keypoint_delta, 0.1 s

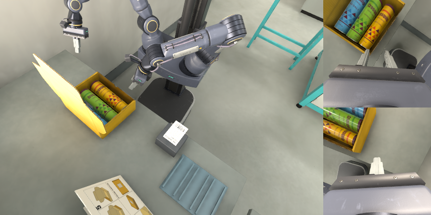R -368 749 797, -5 92 -40, -98 2 18, 0. L -60 738 591, -43 90 6, 15 1 99, 45. Base. Camera 927, 9 84 53, 99 -11 0

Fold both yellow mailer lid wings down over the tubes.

R478494493506486474506486471 L521497450469487475481487511 B500500500
